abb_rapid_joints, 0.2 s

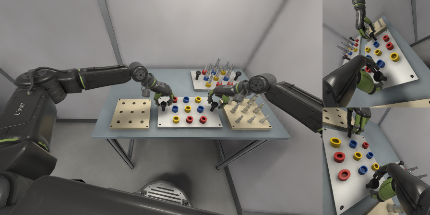R joints 73 49 -77 89 86 -53 -13, 553 -191 79, 0 0 -100, 65 76 0, 39, tips 14 20 125, 24 74 126, 6 73 125, -10 40 63, -22 40 57. L joints 84 39 -94 94 96 -47 -19, 507 76 79, 0 0 -100, -36 93 0, 38, tips 15 -20 125, 24 -73 125, 6 -73 125, -10 -40 64, -22 -40 57. Torso joints 436. Base. Camera 99 13 550, 62 12 -77, 18 -98 0
T_ROB_R: MoveAbsJ [72.6,49.4,-77.0,89.4,86.4,-53.0,-13.1], vmax, fine, tool0;
T_ROB_R: g_MoveTo 38.8;
T_ROB_R: Set_thumb [14.4,19.7,124.6];
T_ROB_R: Set_index [23.9,73.7,125.7];
T_ROB_R: Set_middle [5.9,73.3,125.1];
T_ROB_R: Set_ring [-10.0,40.5,62.6];
T_ROB_R: Set_little [-22.0,39.8,56.6];
T_ROB_L: MoveAbsJ [83.8,39.3,-93.7,93.7,95.7,-47.1,-18.7], vmax, fine, tool0;
T_ROB_L: g_MoveTo 38.1;
T_ROB_L: Set_thumb [15.3,-20.0,124.5];
T_ROB_L: Set_index [23.9,-73.1,125.4];
T_ROB_L: Set_middle [5.8,-73.0,125.4];
T_ROB_L: Set_ring [-10.1,-39.9,64.0];
T_ROB_L: Set_little [-22.1,-40.2,57.0];
Set_torso [436.0];
Set_base [0.0,0.0,0.0];

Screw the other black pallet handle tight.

T_ROB_R: MoveAbsJ [72.0,45.5,-74.1,79.6,100.5,-61.0,-41.1], vmax, fine, tool0;
T_ROB_R: Set_thumb [14.5,19.8,124.7];
T_ROB_R: Set_index [23.9,73.5,125.7];
T_ROB_R: Set_middle [5.9,73.4,125.0];
T_ROB_R: Set_ring [-10.0,40.5,63.9];
T_ROB_R: Set_little [-21.6,39.9,57.5];
T_ROB_L: MoveAbsJ [83.4,41.0,-94.1,101.4,75.0,-46.1,13.9], vmax, fine, tool0;
T_ROB_L: g_MoveTo 38.2;
T_ROB_L: Set_thumb [15.1,-20.2,124.5];
T_ROB_L: Set_index [24.3,-73.4,125.4];
T_ROB_L: Set_middle [5.8,-73.1,125.4];
T_ROB_L: Set_ring [-10.1,-40.2,65.2];
T_ROB_L: Set_little [-21.8,-40.1,57.8];
